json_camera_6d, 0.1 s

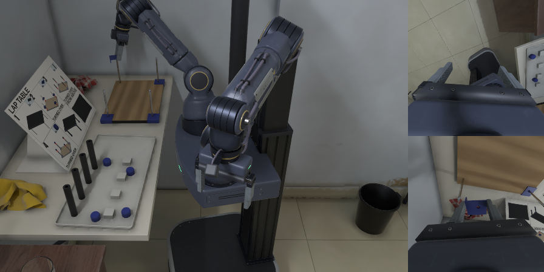R -394 -371 1760, -26 83 50, 29 56 -78, 49. L 47 139 913, 0 81 59, -89 -27 36, 110. Base. Camera 918, 0 -81 -59
{"right": {"position": [-0.394, -0.371, 1.760], "rotation": [0.920, 0.058, 0.387, 0.292, 0.558, -0.777], "gripper": 0.049}, "left": {"position": [0.047, 0.139, 0.913], "rotation": [-0.452, 0.524, -0.722, -0.892, -0.269, 0.363], "gripper": 0.110}, "base": [0.000, 0.000, 0.000]}

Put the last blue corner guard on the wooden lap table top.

{"right": {"position": [-0.402, -0.388, 1.796], "rotation": [0.956, 0.188, 0.224, 0.075, 0.584, -0.808], "gripper": 0.039}, "left": {"position": [0.047, 0.138, 0.913], "rotation": [-0.452, 0.524, -0.722, -0.892, -0.268, 0.363], "gripper": 0.110}, "base": [0.000, 0.000, 0.000]}
